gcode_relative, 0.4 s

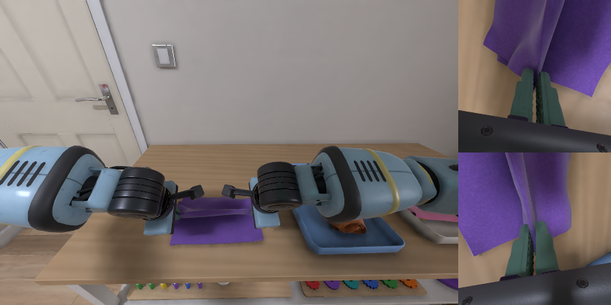R 536 -75 810, 45 6 -89, 89 7 45, 5. L 519 152 812, 45 1 -89, -89 -7 -45, 6. Base. Head 0 32. Camera 245 0 1190, 85 0 -53, 0 -100 0

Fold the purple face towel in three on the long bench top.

T1 G91 G1 X-10.0 Y-0.7 Z3.9 A0.0 B-0.9 C0.5 S0.0
T2 G91 G1 X-13.2 Y-1.0 Z3.8 A0.1 B-0.8 C0.8 S7.3
